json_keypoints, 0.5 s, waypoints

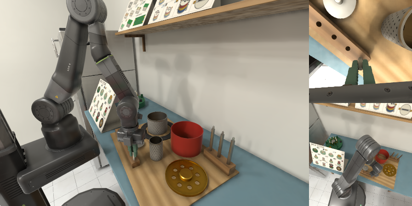R 254 -297 72, 0 0 -100, 52 -85 0, 9. Base. Camera -14 -732 520, 63 67 -39, 72 -70 -4
{"arm": {"points": [253.8, -297.1, 192.0, 246.0, -284.4, 72.0, 261.2, -309.3, 71.9]}, "base": [0.0, 0.0, 0.000]}

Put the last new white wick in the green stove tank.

{"arm": {"points": [254.7, -296.8, 220.2, 247.6, -285.4, 100.2, 261.2, -307.7, 100.2]}}
